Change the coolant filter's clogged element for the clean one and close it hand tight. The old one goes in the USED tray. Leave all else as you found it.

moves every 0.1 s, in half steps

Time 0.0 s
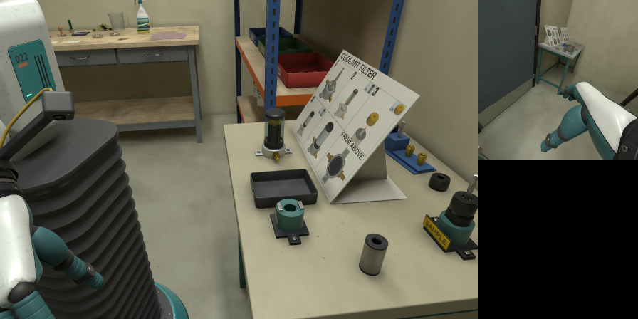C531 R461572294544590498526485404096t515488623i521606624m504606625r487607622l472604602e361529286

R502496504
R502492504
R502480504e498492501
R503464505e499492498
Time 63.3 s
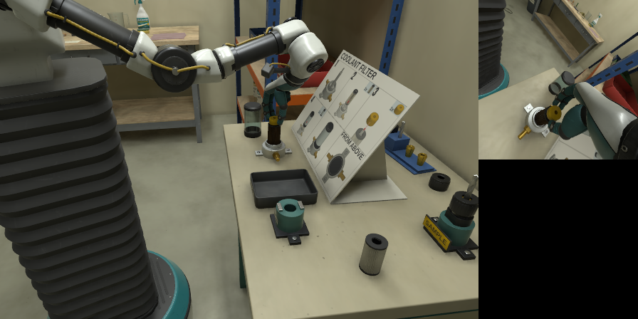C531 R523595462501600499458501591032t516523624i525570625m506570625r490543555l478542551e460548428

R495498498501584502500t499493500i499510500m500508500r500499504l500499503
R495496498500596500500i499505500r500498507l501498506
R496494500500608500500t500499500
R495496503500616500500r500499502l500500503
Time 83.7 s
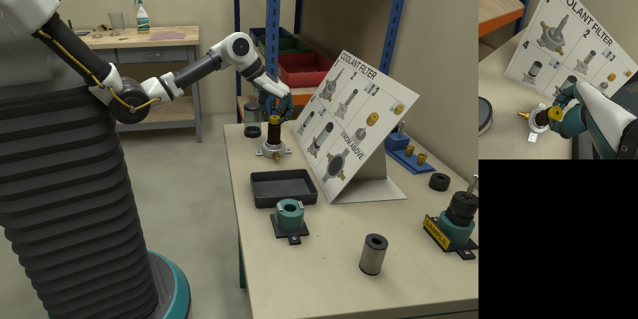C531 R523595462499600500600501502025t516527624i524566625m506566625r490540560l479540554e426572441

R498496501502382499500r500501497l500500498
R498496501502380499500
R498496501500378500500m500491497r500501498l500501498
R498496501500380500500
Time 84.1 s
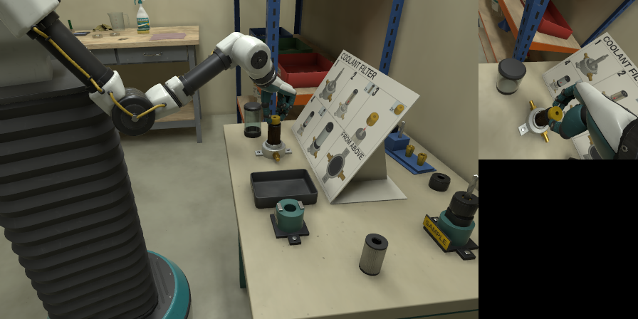C531 R523595462500600499569500573025t515526624i524566625m506566625r490541557l478541552e434573426

R498496501501382502500
R498496501501380502500r500501499l500501499
R498496501501380502500
R498496501501384502500
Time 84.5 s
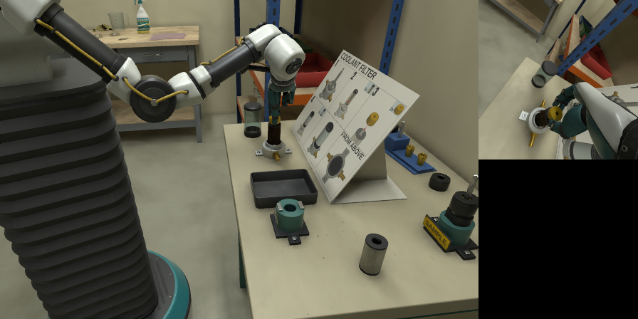C531 R523595462501600500497500600025t516526624i524565625m506565625r490542556l478542551e449563420

R498496501501398502500t499520495r499501499
R498496501501414502500
R498496501498426501500
R498496501498444501500
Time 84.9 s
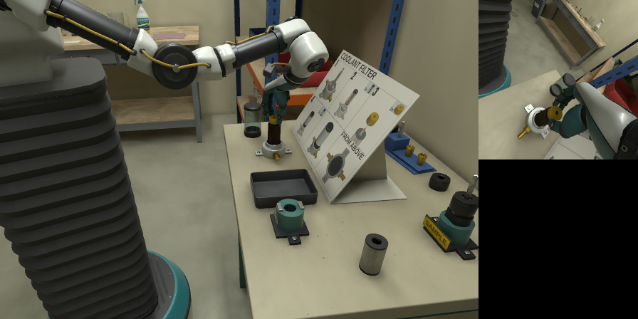C531 R523594462501600500444500583024t516526624i524566625m506566625r489543556l478542551e461547428

hold
hold
hold
R496496502498504501500t498514496i499493498m500494498
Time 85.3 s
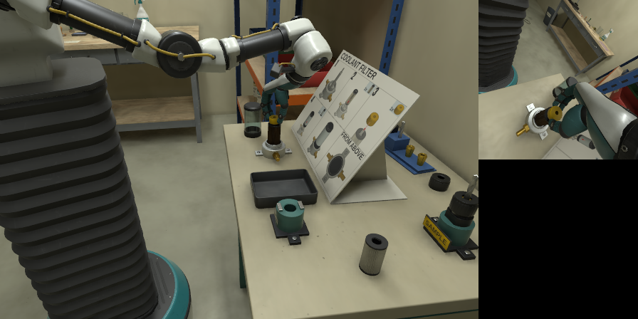C531 R523594462501600501438500579024t516527624i524566625m506566625r489543556l478542551e464541431

R496496502498512501500t499504499i500498499m500498499
R498496501498530501500t500499500i500501500m500501500
R498496501498548501500t500497500i500503500m500503500
R496496500499570503500t500495500i499505500m500506500r500500501
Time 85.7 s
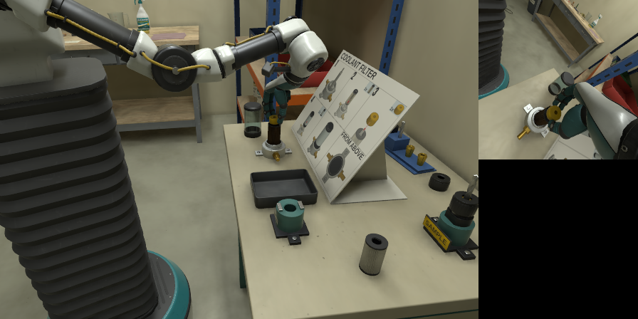C531 R523594462501600500457500590030t516524625i524569625m506568625r489543556l478542551e460548428

R493498499501586502500t499491500i499510500m500509500r501497503l500499501
R493498499500598500500t499494500i499507500r500498506l501498505
R496498500500608500500r500499504l500498504
R496496502500614500500r500500506l501499506
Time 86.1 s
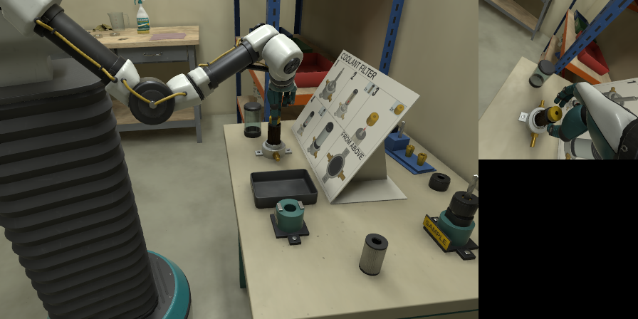C531 R523594462500600500523500597045t515517625i523577625m506576625r490540561l478540555e448564420

R496496502500618500500r500501504l501499504
R497496504500618500500l501499504
R499498503500618500500r500500502l500500502
R498498501497620499500t500501500l500500501
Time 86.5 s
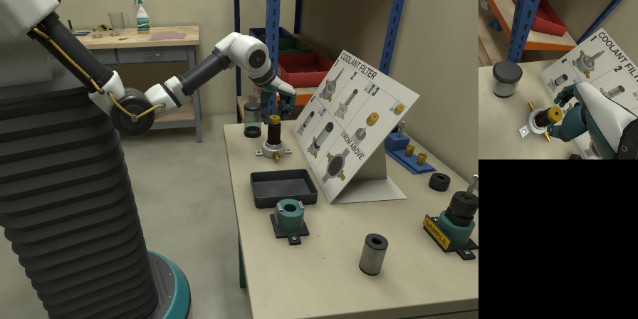C531 R523594462499600501585500552045t515517624i523577625m506576625r490541565l479539559e433573426

R498498501497618499500
R496498502496620500500
R496498502496620502500
R497496504496618502500
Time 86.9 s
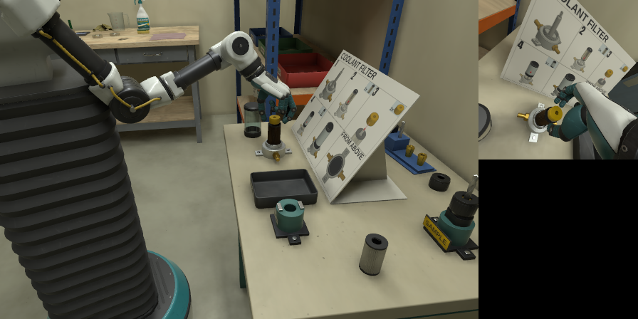C531 R522594462499600501597501475044t515517625i523577625m506576625r490540566l479539560e426571442

R499496503498620501500
R499496503497620499500
R498496501496618502500
R496496502496614502500
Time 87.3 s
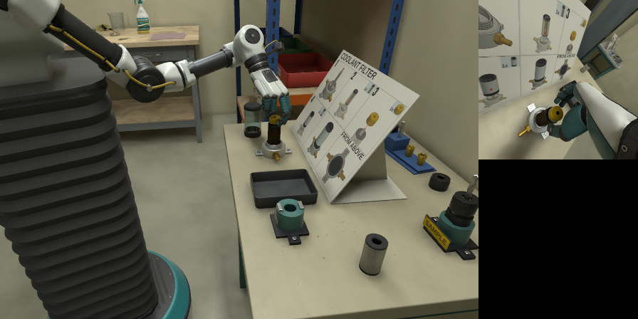C531 R523595462500600501551501414044t515517625i523577625m506576625r490540566l479539560e435562452

R498494501498604501500
R498494501498594501500
R497492499498562501500
hold
